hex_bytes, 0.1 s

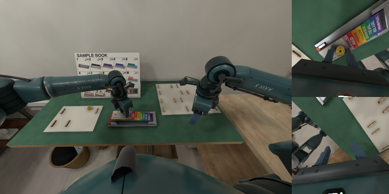R 204 340 251, 0 100 0, 47 0 89, 66. L -115 421 324, 0 100 0, 71 0 -70, 35. Base. Camera 1367, 0 68 73, 100 0 0

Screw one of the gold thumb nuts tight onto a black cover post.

8008008008008008006697FC7FB80080080166EAF1800800800
